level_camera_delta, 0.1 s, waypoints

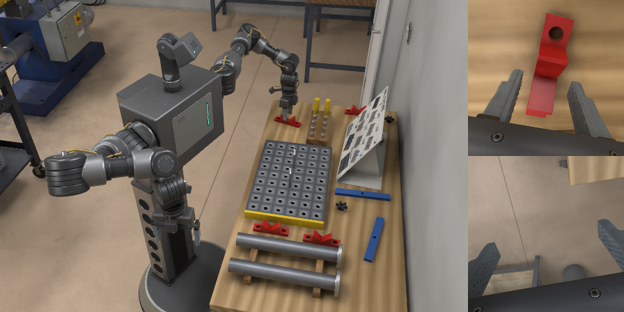R -203 1066 904, 0 100 0, 99 0 -16, 110. L 226 1338 1926, 0 100 0, 49 0 87, 51. Base. Camera 2238, -2 64 77, 100 3 0

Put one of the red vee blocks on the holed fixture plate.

R500500500500500500500 L501526500 B500500500
